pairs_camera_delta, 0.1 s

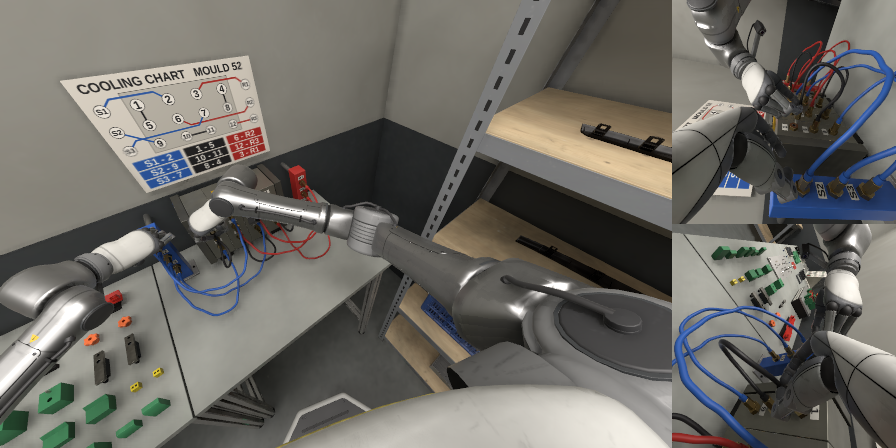R -371 36 686, -26 36 89, -80 43 -41, 0, tips 18 39 123, 19 61 124, 7 49 69, -11 46 61. L -487 59 616, -33 -2 95, -74 63 -24, 7, tips 17 -34 122, 18 -68 124, 7 -47 80, -11 -43 71. Base. Camera 713, 0 -69 -73

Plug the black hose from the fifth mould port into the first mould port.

R: position x=-3 y=-4 z=+1 rotation rx=+0.5 ry=+0.7 rz=+2.1 thumb thumb_x=+1 thumb_y=+6 thumb_z=-2 index index_x=+1 index_y=-6 index_z=-2 middle middle_x=+0 middle_y=+0 middle_z=-1 ring ring_x=+0 ring_y=+0 ring_z=+0 | L: position x=+0 y=+0 z=+0 grip=-1 thumb thumb_x=+0 thumb_y=+1 thumb_z=+0 index index_x=-1 index_y=+0 index_z=-1 middle middle_x=+0 middle_y=+0 middle_z=+0 ring ring_x=+0 ring_y=+0 ring_z=+1 | base forward=+0 left=+0 turn_left=+0.0
